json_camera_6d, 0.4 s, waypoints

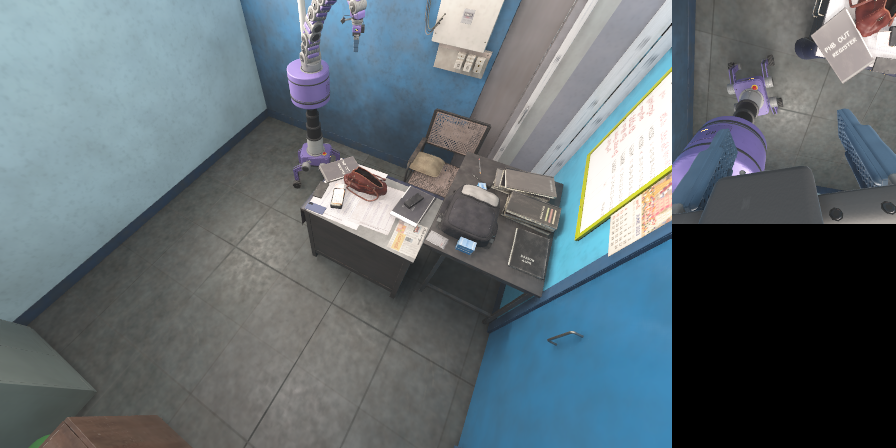R 128 -1126 1770, 2 56 83, -10 83 -55, 94. Base. Camera 1566, -2 -55 -83
{"arm": {"position": [0.128, -1.126, 1.770], "rotation": [0.995, 0.076, -0.070, -0.102, 0.828, -0.551], "gripper": 0.094}, "base": [0.000, 0.000, 0.000]}

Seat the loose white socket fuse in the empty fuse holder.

{"arm": {"position": [0.129, -1.125, 1.770], "rotation": [0.995, 0.076, -0.069, -0.102, 0.829, -0.550], "gripper": 0.094}, "base": [-0.027, -0.085, -0.024]}
